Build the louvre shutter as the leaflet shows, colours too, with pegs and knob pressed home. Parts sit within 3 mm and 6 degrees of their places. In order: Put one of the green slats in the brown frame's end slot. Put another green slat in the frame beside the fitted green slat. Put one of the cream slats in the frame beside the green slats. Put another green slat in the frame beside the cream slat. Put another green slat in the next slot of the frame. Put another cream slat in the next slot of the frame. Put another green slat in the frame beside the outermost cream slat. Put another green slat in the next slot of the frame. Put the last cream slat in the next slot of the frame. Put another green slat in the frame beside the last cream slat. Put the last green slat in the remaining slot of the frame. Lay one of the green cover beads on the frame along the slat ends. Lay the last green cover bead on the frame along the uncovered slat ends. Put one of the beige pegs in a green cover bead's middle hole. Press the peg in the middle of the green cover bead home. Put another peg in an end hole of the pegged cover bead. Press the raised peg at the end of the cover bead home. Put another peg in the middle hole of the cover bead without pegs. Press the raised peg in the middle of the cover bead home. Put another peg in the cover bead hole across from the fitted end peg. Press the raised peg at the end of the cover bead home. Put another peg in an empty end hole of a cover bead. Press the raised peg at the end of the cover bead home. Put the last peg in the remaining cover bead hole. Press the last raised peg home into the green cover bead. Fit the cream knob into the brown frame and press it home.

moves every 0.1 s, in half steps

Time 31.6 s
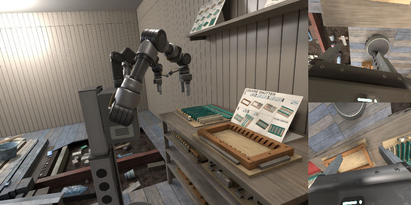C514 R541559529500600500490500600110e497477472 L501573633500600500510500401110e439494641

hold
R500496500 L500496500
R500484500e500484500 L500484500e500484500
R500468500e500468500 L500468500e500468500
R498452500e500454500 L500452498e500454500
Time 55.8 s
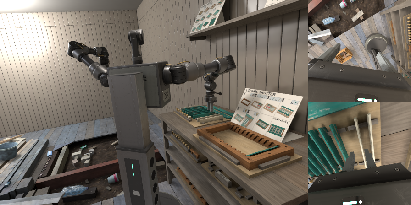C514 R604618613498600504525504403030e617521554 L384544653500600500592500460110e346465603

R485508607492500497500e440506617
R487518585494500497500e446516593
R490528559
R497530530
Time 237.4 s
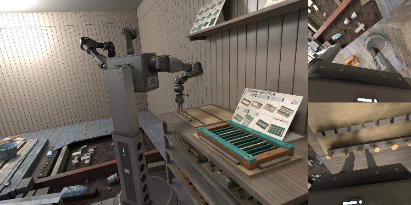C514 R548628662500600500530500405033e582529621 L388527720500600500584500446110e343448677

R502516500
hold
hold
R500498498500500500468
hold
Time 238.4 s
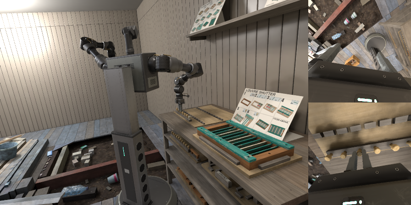C514 R548629662500600500530500405016e582530621 L388527720500600500584500446110e343448677

R500478500
R500452500
R502420496
R507402489e523430488
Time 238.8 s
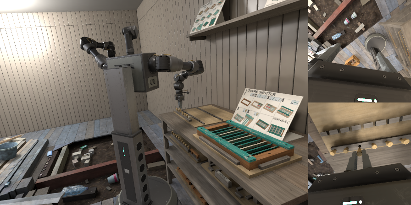C514 R548621661500600500530500405016e583525620 L388527721500600500584500446110e343448677

R523412470e528420479
R537440449e539432456
R556468425e549458429
R567488410e556484405
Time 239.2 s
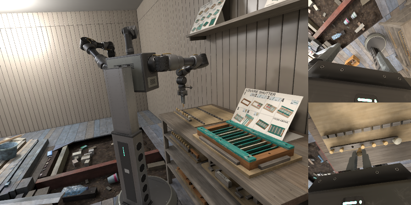C514 R556608651500600500530500405016e591513612 L388527721500600500584500446110e343448678

R574498401e555494391
R575502397e550494384
R568500398e542494382
R565500396e534494379
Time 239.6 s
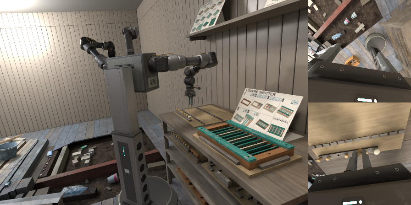C514 R570608631500600500530500405016e601512590 L388527720500600500584500446110e343448677

R563500396e526494376
R563500394
R563500396
R563500392
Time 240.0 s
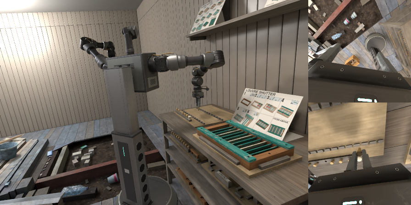C514 R582608611500600500530500405016e605511566 L388527720500600500584500446110e343448677

R559500389
R553500391
R545500388
R540500385
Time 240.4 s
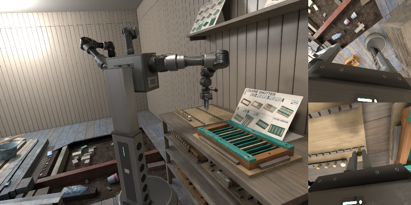C514 R592608590500600500530500405016e602511540 L388527720500600500584500446110e343448677

R530500380
R522500380
R512500377
R504500378
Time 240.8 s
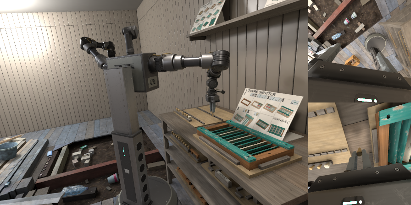C514 R597608566500600500530500405016e592512515 L388527720500600500584500446110e343448677

R494500377
R488500380e414504395
R482500378e407502400
R478500379e404502412
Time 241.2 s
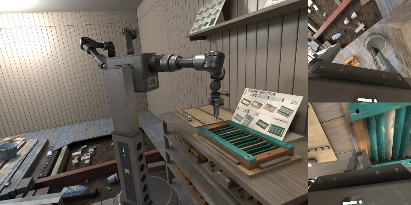C514 R594608543500600500530500405016e576512494 L388527720500600500584500446110e343448677

R476500379e402496420
R474500381e401494430
R472500383e400492438
R470498382
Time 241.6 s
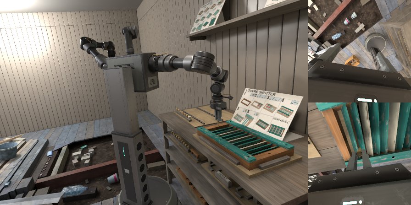C514 R589608519500600500530500405016e557511480 L388527720500600500584500446110e343447678

R465500384
R461500384e407484463
R457500385e409486469
R457500389e412486473
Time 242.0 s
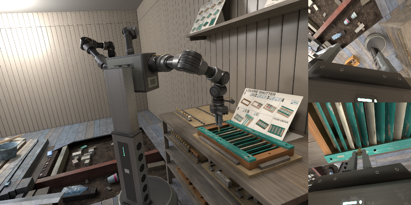C514 R582608497500600500530500405016e538508472 L388527720500600500584500446110e343448677

R462502402e431490483
R470506423
R481512452
R489514473
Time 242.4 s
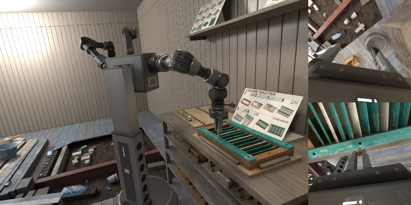C514 R576609483500600500530500405016e528506469 L388527720500600500584500446110e343448677

R497512492
R500506498
hold
hold
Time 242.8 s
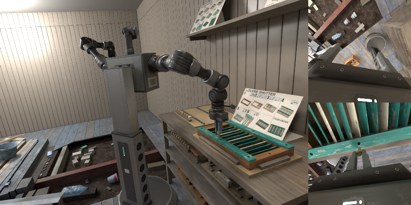C514 R576610483500600500530500405016e527507469 L388527720500600500584500446110e343448677

R512504503
R521510508
R519514508
R512516503
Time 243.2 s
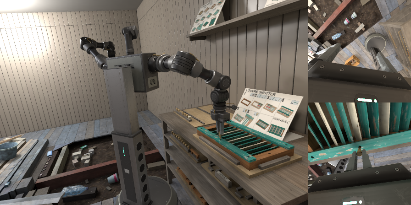C514 R579612484500600500530500405016e530508470 L388527720500600500584500446110e343448677

R504516500
R500516500
R498520500
R500524500
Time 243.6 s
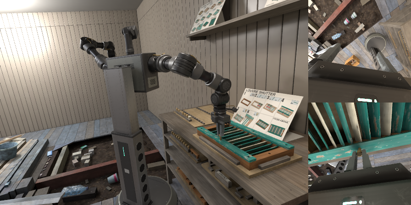C514 R579616484500600500530500405016e531511470 L388527720500600500584500446110e343448677

R502526500
R500524500
hold
hold
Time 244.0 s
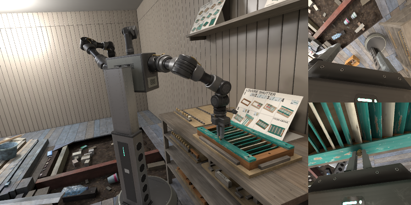C514 R579619484500600500530499405016e532513470 L388527721500600500584500446110e343448677

R500508500
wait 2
R500504500
R500502500502500502510
R500500500
hold
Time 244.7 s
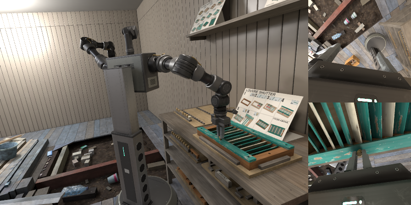C514 R579619484500600500530500405016e532513470 L388527720500600500584500446110e343448677

hold
R500498500
R500488500e494498499
R500478500 Le500500500
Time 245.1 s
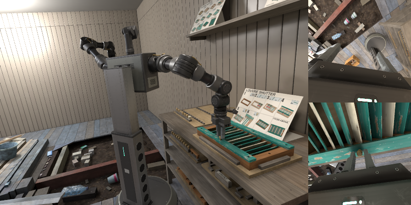C514 R579618484499600500530500405026e532513470 L388527720500600500584500446110e343447678

R498476500
R500482500
R500486500
hold
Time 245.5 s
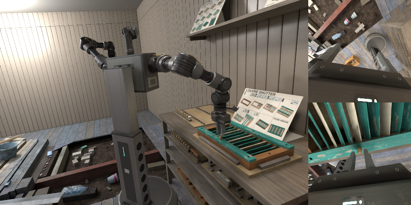C514 R579614484500600500530500405026e531511470 L388527720500600500584500446110e343448677

hold
R500500500500500500474
hold
hold
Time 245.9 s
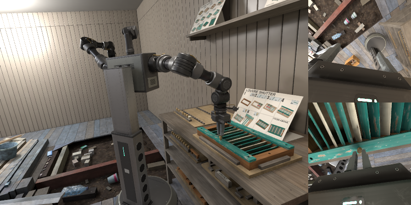C514 R579614484499600500530500405015e531511470 L388527720500600500584500446110e343448677

hold
hold
hold
R500502500
R500510500
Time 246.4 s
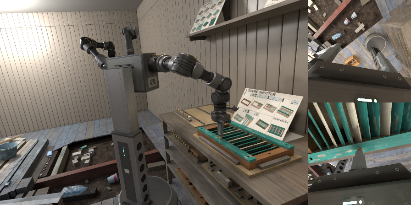C514 R579614484499600500530500405000e531511470 L388527720500600500584500446110e343448677

R500518500
R500522500
R500522500
R500522500
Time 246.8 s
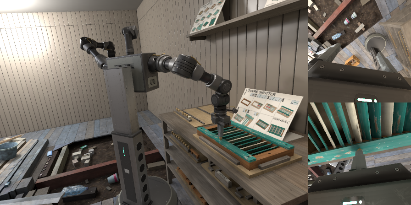C514 R579617484500600500530500405000e532513470 L387527721500600500584500446110e343448677

R500530500
R502528500500500500500
R502524500
hold
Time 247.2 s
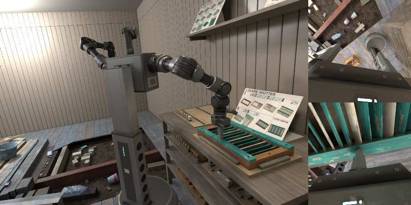C514 R579620484500600500530500405000e532514470 L387527721500600500584500446110e343448677

hold
hold
hold
R502496500
R502478504502500500510
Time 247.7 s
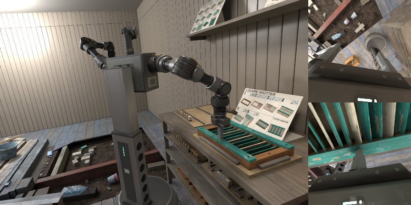C514 R579620484500600499530499405000e532514470 L387527721500600500584500446110e343448677

R507466515502500500506
R507466529500500500507
R518480560e527498507
R528494585500500500518e551514515
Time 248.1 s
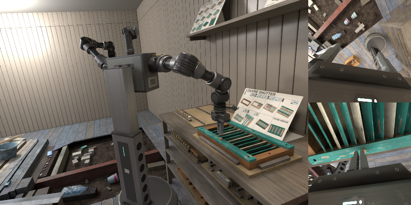C514 R581614489500600500530500405010e534511471 L388527720500600500584500446110e343448677

R536502606e566520521
R539504612500500500507e578520528
R536506618e589520537
R530502620500500500505e592516543
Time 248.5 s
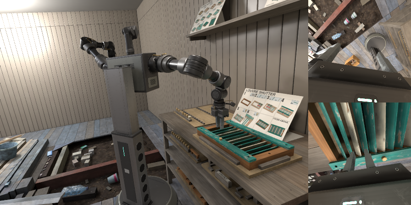C514 R588615510500600500530500405027e548515476 L388526720500600500584500446110e343448677

R522500621e594512550
R518498622e595510558
R516500622e598510568
R514502620e599500576
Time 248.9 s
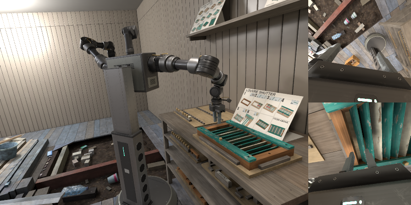C514 R592615534500600500530500405032e567517487 L388527720500600500584500446110e343447677

R512500620e603482591
R508498619e602474603
R504500621e595480612
R502500623
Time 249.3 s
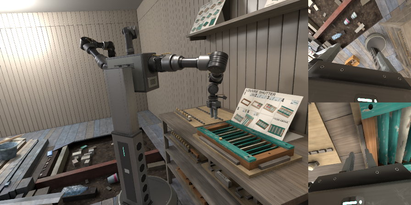C514 R593615557500600500530500405032e586513506 L388527720500600500584500446110e343448677

R498500624
R494500624
R488500623
R482500621
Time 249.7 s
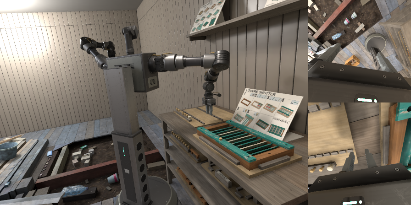C514 R592615581500600500530500405032e599512531 L388527720500600500584500446110e343447677

R474498618
R464498617
R454498614
R449500609
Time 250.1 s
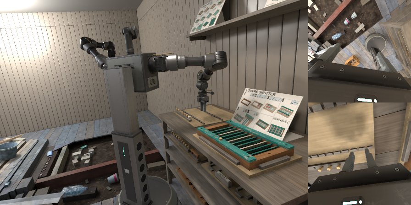C514 R587615601500600500530500405032e604513556 L388527720500600500584500446110e343447677

R439500606e499504631
R432500602e491502630
R426498595e481504627
R424498595e474510622
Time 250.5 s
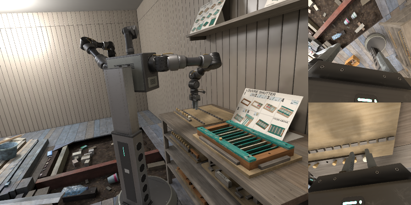C514 R573615623500600500530500404032e603514581 L388527720500600500584500446110e343447678

R426500597e466510621
R430500599e458508618
R433500604e452504614
R439498606e447506605
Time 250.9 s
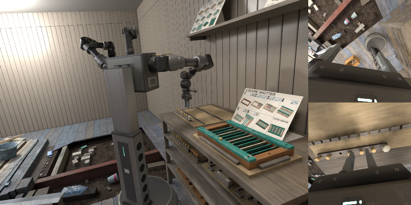C514 R559615642500600500530500405032e595515604 L388527720500600500584500446110e343447677

R445500609e442504601
R451498610
R455500612
R460500615
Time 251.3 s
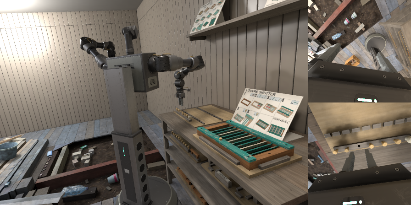C514 R549615664500600500530500405032e583516623 L388527720500600500584500446110e343447677

R465506609
R470512598
R477524574
R485532549
